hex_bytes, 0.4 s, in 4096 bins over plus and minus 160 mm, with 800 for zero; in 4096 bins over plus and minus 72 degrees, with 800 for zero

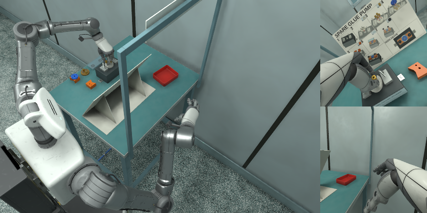R 164 1055 770, -21 70 68, 61 -45 65, 104, tips 9 -10 133, 25 112 135, 7 113 135, -11 113 131. L -268 1110 1152, 0 100 0, -79 0 62, 2, tips 16 -37 134, 18 -61 135, 7 -48 67, -11 -47 60. Base. Camera 1220, 4 80 60, 100 -5 0

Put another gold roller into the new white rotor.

800800800800800800000800800800800800800800800800800800800803802872800800800FF57FC81F80E80980080080180180D80080E80C800800800
